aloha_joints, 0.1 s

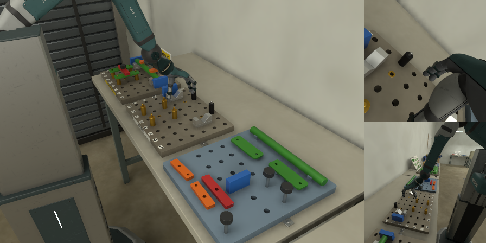R joints 83 50 110 -17 0, 144 -549 960, 0 0 -100, 13 -99 0, 93, tips 15 -7 124, 24 101 126, 7 101 125. Torso joints 814. Base. Camera -895 -199 1529, 80 -27 -54, -35 -93 -6
[1.447, 0.869, 1.921, -0.296, -0.002, 0.97, 0.015, -0.007, 0.124, 0.024, 0.101, 0.126, 0.007, 0.101, 0.125, 0.814, 0.000, 0.000, 0.000]

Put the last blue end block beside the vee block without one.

[1.447, 0.868, 1.921, -0.296, -0.002, 0.97, 0.015, -0.007, 0.124, 0.024, 0.101, 0.125, 0.007, 0.102, 0.125, 0.814, -0.059, 0.000, 0.004]
